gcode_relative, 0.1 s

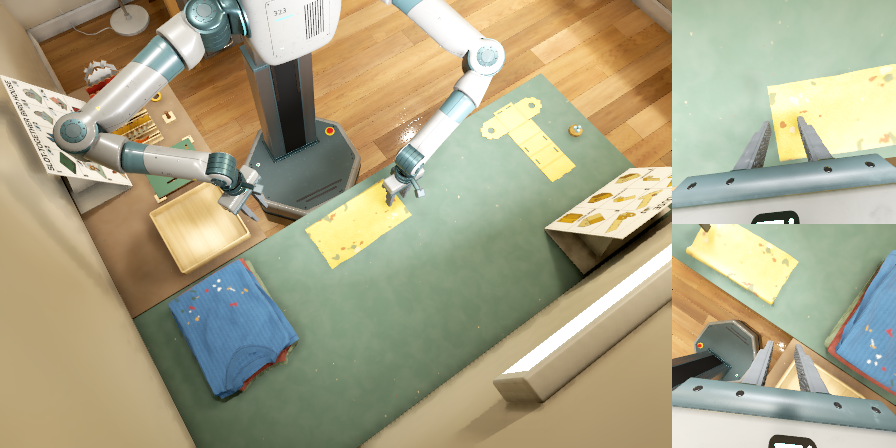R 462 -334 181, 13 18 -97, 51 -86 -9, 39. L 579 104 39, 0 -3 -100, 10 -99 3, 49. Base. Camera 1029 -387 1452, -31 18 -94, 48 88 1

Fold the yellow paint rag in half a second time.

T2 G91 G1 X0.1 Y0.0 Z-5.3
